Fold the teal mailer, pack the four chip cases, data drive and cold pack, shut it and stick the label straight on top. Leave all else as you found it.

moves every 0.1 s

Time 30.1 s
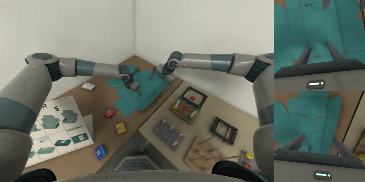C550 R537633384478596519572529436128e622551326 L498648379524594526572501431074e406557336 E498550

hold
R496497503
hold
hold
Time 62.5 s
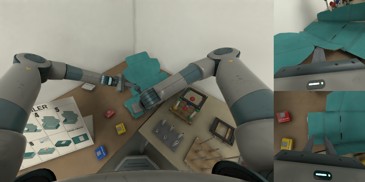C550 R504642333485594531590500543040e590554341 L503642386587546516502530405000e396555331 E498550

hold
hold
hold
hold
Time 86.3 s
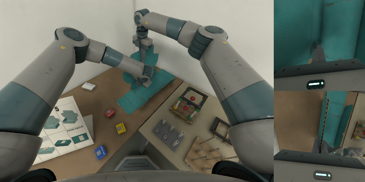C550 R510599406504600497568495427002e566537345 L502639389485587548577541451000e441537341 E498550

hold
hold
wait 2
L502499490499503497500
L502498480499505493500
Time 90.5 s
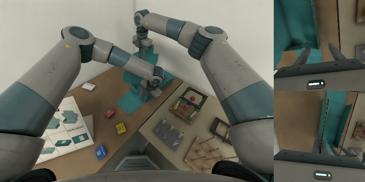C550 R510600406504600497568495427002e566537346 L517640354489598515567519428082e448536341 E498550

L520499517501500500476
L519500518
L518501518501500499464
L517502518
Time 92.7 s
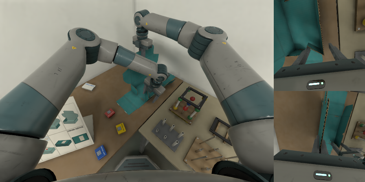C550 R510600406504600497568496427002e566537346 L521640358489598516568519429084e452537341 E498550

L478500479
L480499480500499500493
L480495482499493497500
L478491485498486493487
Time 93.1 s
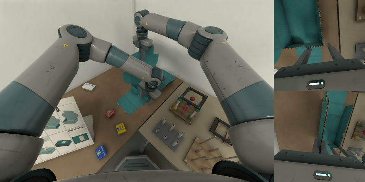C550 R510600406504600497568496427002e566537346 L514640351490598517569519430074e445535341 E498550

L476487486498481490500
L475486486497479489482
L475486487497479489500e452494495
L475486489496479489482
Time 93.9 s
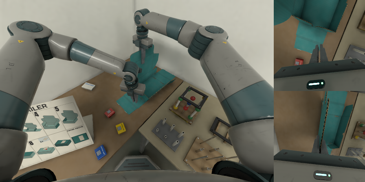C550 R510599406504600497568495427002e566536346 L498631344508599510594496467007e412531337 E498550

R501500498 L470493496494479490500
R502498498 L469494497493479491500
R503496499498500501500 L468495498492479491500
R504493501497501502500 L466497498492479491500e451509476
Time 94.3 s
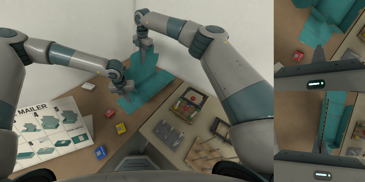C550 R510599405504600496568495427002e566536345 L486628342518598504598482497000e394534330 E498550

R505490503497501503500 L465499499492479491500
R505489503497500503500 L466501499491479491500
R506489504498500503500 L467505500491479492500
R507488504498500503500 L470507501490480492500
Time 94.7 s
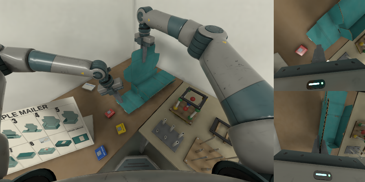C550 R512597407501600493568494427002e565536345 L476630342527596501594473520000e377539320 E498550

R506489504498500503500 L475511502490480492500
R505491503498500503500 L481515503489480492500
L489520503489480493500
R503497500 L496525503488480493500
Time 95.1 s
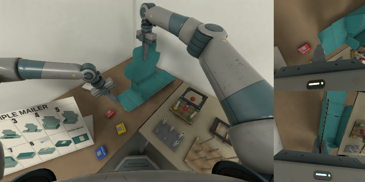C550 R513594409497600490568495427002e564535345 L467635344538593496582469548000e368545313 E498550

L502529503488481493500e499524498
L505530503488482494500
L504522502492487496500
L503511501
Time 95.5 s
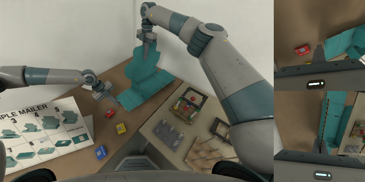C550 R514593409497600490568495427002e564535345 L467643345545589492569471567000e367552312 E498550

hold
hold
R501499498
hold
hold
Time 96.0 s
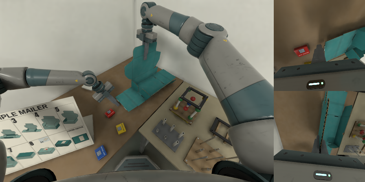C550 R514593409497600490568495427002e564534345 L467645345546588493566471570000e367553312 E498550

R501499498
L502499498
hold
hold
L501499499
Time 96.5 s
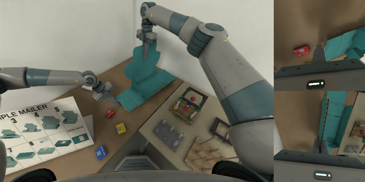C550 R514593409497600490568495427002e564534345 L468645345546588493566471570000e367553312 E498550

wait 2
R502499498 L503499503
L505498506500501500500
L506497506
L505496504
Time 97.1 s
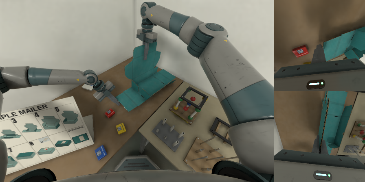C550 R514593409497600491568495427002e565534345 L469644346546588492566472569000e369553313 E498550

R499501496 L504495502501500499500
R497504494500500499500 L503494502502499499500
R495507492501500499500 L504493502503499497500
R495509490501500499500 L505493503503499497500
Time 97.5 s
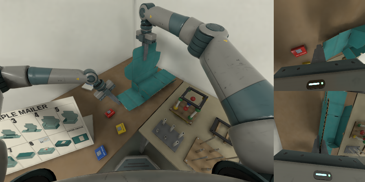C550 R513595408500600493568495426002e565535345 L470643347547588494566470569000e368553313 E498550

R495509490501499499500 L506492504505498496500
R495509491501499498500 L508491505507498496500
R495508492 L509488507508497496500
R496508493500500499500 L509485509509497497514
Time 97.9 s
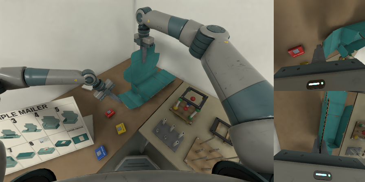C550 R511598406502600496568496427002e567536345 L471641349551586499563463568000e366553311 E498550

R498508495 L510481510511497498510
R499509495 L511477511513497500509
R501507497498500501500 L511476511513496503500e506487506
L512477512513496506513
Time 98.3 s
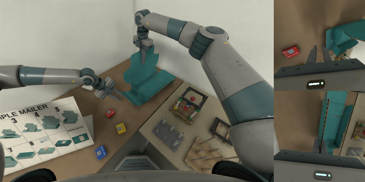C550 R511600406504600497568496427002e567537345 L474635353552584512560453565023e366550311 E498550

L512479514512496509500
L512482515512496510513
L512483516512496511500
L513485515512495511513
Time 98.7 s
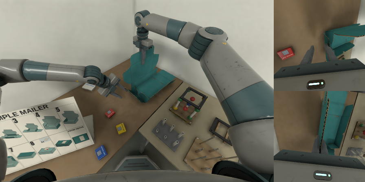C550 R510601406504600497568495427002e566537346 L478628358541587528563450560048e372546317 E498550

L513487515512495511500e530490523
L514489515511496510500
L516491516509497508500
L518492517507498505500
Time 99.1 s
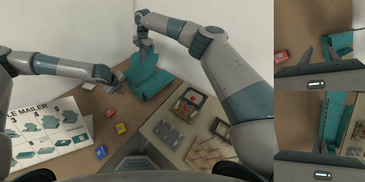C550 R510599406504600497568495427002e566537346 L482623364529586541566451557061e382542324 E498550

L518494517504499503500
L517496515
L512497511
hold
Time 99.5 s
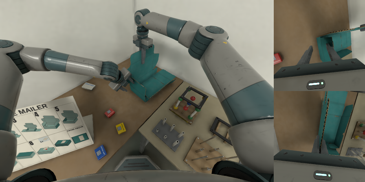C550 R510599406504600497568495427002e566537345 L488621369526586544567451556061e389541329 E498550

hold
hold
hold
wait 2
L500500499
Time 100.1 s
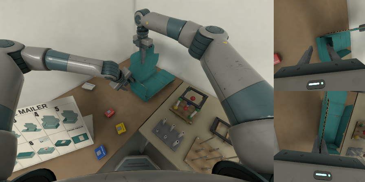C550 R510599406504600497568495427002e566537345 L488621370526586544566451556061e390541329 E498550

hold
hold
R502507496 L506500505499500501500
R503507496 L511500510497499503500
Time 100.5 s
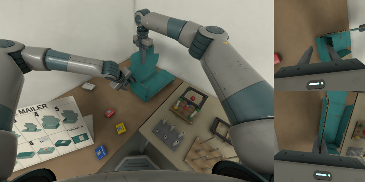C550 R510599406504600497568496427002e567537346 L489621370526586544566451556061e390541329 E498550

L516500513496499505500
R503507496 L516502513495499506500
L516504512494499507500
L515507511493499508500
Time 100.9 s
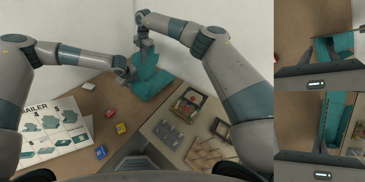C550 R511599406503600498568496427002e568537345 L494622375519590538569460560061e400539333 E498550

L514509511492499509500e540493514
R501507497 L512510510491499509500
L511512508491499509500
L509513505492499508500
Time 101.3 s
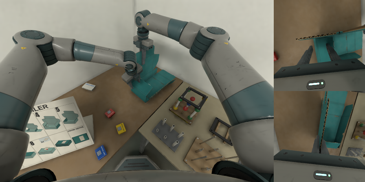C550 R511600406503600498568496427002e568537345 L498627378508596528572475565061e412538338 E498550

L506510503495500506500
hold
L502503500
hold
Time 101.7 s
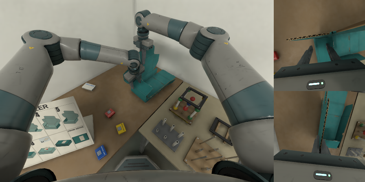C550 R511600406503600498568496427002e568537346 L499629379505597525573479565061e418538339 E498550

hold
hold
hold
hold
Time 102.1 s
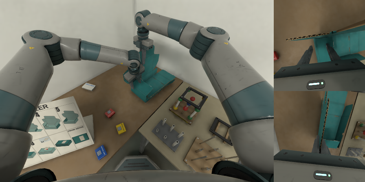C550 R511600406503600498568496427002e568537346 L499629379505597526573479565061e418538339 E498550

hold
hold
hold
hold
L502505500498500502500
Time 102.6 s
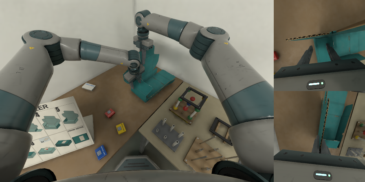C550 R511600406503600498568496427002e568537346 L499629379505597526573479565061e418538339 E498550

L502509500496500504500
L501513500495499505500
L501515500495499505500
L500515499496500504500
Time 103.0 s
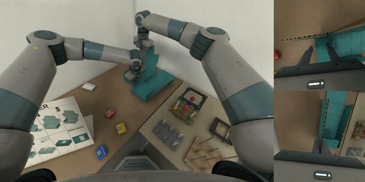C550 R511600406503600498568497427002e568538346 L499630379501598522573484567061e421539340 E498550

hold
hold
hold
hold
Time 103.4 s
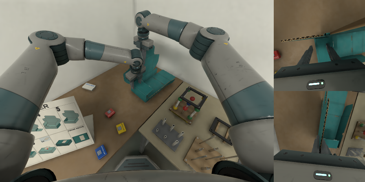C550 R511600406503600498568496427002e568538346 L499630380500598521573485566061e422539341 E498550

hold
hold
hold
hold
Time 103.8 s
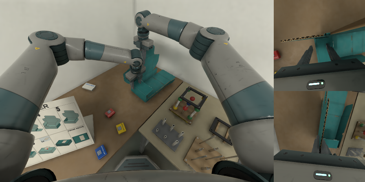C550 R511600406503600498568496427002e568538346 L499630380501598521573485566061e422539341 E498550

L499505497502496499509
L499498494506492494513
L502496490509488491500
L506496487509486489517
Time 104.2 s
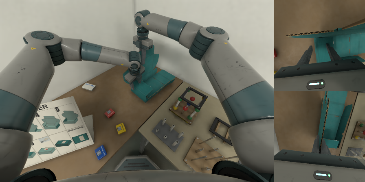C550 R510600406504600497568496427002e567537345 L499629378504596527567477571074e417539339 E498550

L511497485509485489500
L514499483507484489507
L517501481506483490500
L519503479505482491507
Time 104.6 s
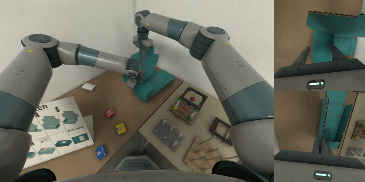C550 R511600405503600498568496427002e567537345 L503629372510592538549462579086e415541338 E498550

L522504478504481492500e520514505
L523504477504481493505
L523504478503480494500
L523504479503480494503
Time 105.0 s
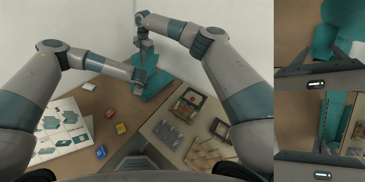C550 R511600405503600497568496427002e567537345 L510630365509589545526455585098e423546340 E498550

L521504482503480496500
L519503485503480497500
L516502490502479499500
L513501494502480499500
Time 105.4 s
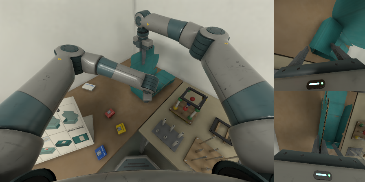C550 R511600405503600498568496427002e567537345 L517631360501587549503451587101e435552341 E498550

L509500497501486500500
L504500498500493500504
hold
L499500499500500500497
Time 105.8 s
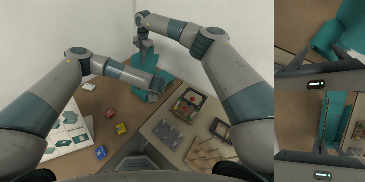C550 R510600405503600498568496427002e567537345 L519631359495587550491450586105e441554341 E498550

hold
hold
hold
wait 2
L499501502501503500492
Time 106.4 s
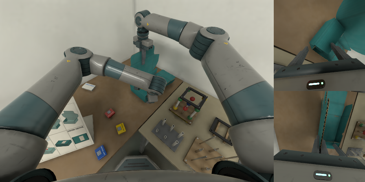C550 R511600405503600498568496427002e567537345 L519631359495586550492450586102e441554341 E498550

L498501504502506500486
L498502506502510500500
L498503506500511500495
L498504506496510500500
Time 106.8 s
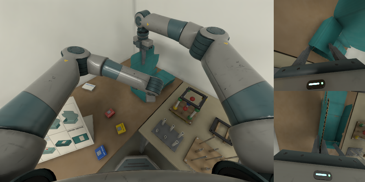C550 R511600406503600498568496427002e567537346 L518632361500586552500448586084e438553341 E498550

L499505505493508501496
L499506505490507501500
L500506504489505501497
L500507503488503501500
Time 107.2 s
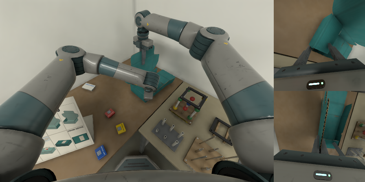C550 R511600406503600498568496427002e567537346 L518633362504591542508458590078e434552341 E498550

L499508503488501501497
L499508502487500501500
L499508502488500501500
L499506502492499501500
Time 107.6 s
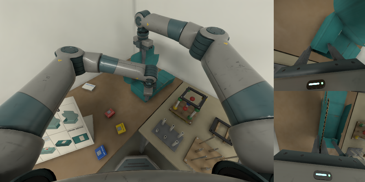C550 R511600406503600498568496427002e567537346 L518635362503596529510471595075e433553341 E498550

L499504501
hold
L499501501500500500500
hold
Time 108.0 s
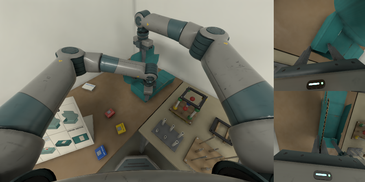C550 R511600406503600498568496427002e567537346 L518636362502597524510475596075e434553341 E498550

hold
L498501501498500500503
L498502502497500500495
L498504501495500501500
